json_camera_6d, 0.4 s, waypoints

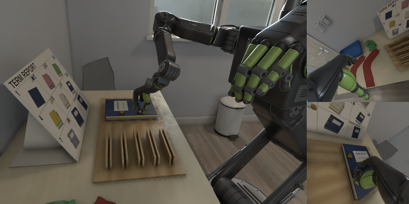R -50 35 899, -7 90 42, -83 -28 48, 4, tips 17 38 124, 24 57 125, 6 58 125, -10 40 61, -21 40 56. L 190 -24 371, -6 90 43, 92 -12 38, 96, tips 15 12 123, 21 -106 124, 4 -106 125, -13 -107 122, -28 -104 102. Base. Camera 466, 6 -90 -43
{"right": {"position": [-0.050, 0.035, 0.899], "rotation": [-0.553, 0.320, -0.769, -0.830, -0.285, 0.479], "gripper": 0.004, "thumb": [0.017, 0.038, 0.124], "index": [0.024, 0.057, 0.125], "middle": [0.006, 0.058, 0.125], "ring": [-0.010, 0.040, 0.061], "little": [-0.021, 0.040, 0.056]}, "left": {"position": [0.190, -0.024, 0.371], "rotation": [-0.392, -0.416, 0.821, 0.918, -0.118, 0.378], "gripper": 0.096, "thumb": [0.015, 0.012, 0.123], "index": [0.021, -0.106, 0.124], "middle": [0.004, -0.106, 0.125], "ring": [-0.013, -0.107, 0.122], "little": [-0.028, -0.104, 0.102]}, "base": [0.000, 0.000, 0.000]}

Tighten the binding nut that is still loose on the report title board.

{"right": {"position": [-0.051, 0.037, 0.901], "rotation": [-0.651, 0.284, -0.704, -0.757, -0.323, 0.569], "gripper": 0.000, "thumb": [0.017, 0.052, 0.119], "index": [0.022, 0.050, 0.123], "middle": [0.006, 0.051, 0.122], "ring": [-0.010, 0.040, 0.058], "little": [-0.020, 0.041, 0.052]}, "left": {"position": [0.190, -0.024, 0.372], "rotation": [-0.392, -0.416, 0.821, 0.918, -0.117, 0.379], "gripper": 0.096, "thumb": [0.015, 0.012, 0.123], "index": [0.021, -0.106, 0.124], "middle": [0.004, -0.106, 0.125], "ring": [-0.013, -0.107, 0.122], "little": [-0.028, -0.104, 0.102]}, "base": [0.000, 0.000, 0.000]}
